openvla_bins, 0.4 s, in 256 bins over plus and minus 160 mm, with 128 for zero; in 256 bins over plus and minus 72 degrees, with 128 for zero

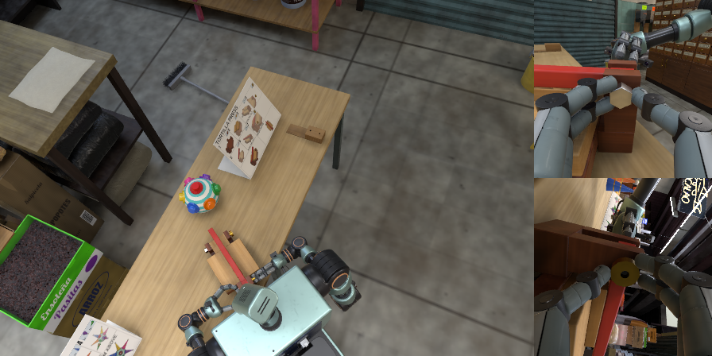R -47 426 1759, -83 53 -18, 6 -23 -97, 25, tips 0 -21 146, 12 20 147, -12 23 146. L -132 480 1738, 82 -54 17, 55 71 -43, 14, tips 0 16 145, 12 -14 146, -12 -16 145. Base. Camera 1845, -11 -45 -88

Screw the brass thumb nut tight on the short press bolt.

128 129 128 67 168 115 12 128 137 124 128 120 124 128 118 125 128 129 129 188 88 141 1 128 128 128 128 128 128 128 128 128 128 128 128
